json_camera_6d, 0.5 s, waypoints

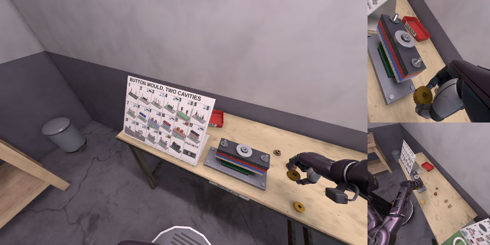R 335 155 406, 0 69 72, -9 -72 69, 16, tips 12 19 104, 12 58 105, 5 38 53, -8 36 47, -18 35 43. Base. Camera 564, 0 -69 -72
{"arm": {"position": [0.335, 0.155, 0.406], "rotation": [-0.996, 0.062, -0.059, -0.085, -0.720, 0.689], "gripper": 0.016, "thumb": [0.012, 0.019, 0.104], "index": [0.012, 0.058, 0.105], "middle": [0.005, 0.038, 0.053], "ring": [-0.008, 0.036, 0.047], "little": [-0.018, 0.035, 0.043]}, "base": [0.000, 0.000, 0.000]}

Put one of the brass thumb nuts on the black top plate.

{"arm": {"position": [0.296, 0.102, 0.429], "rotation": [-0.952, 0.221, -0.212, -0.306, -0.686, 0.660], "gripper": 0.000, "thumb": [0.013, 0.034, 0.101], "index": [0.015, 0.043, 0.101], "middle": [0.005, 0.038, 0.053], "ring": [-0.008, 0.036, 0.047], "little": [-0.018, 0.035, 0.043]}, "base": [0.000, 0.000, 0.000]}
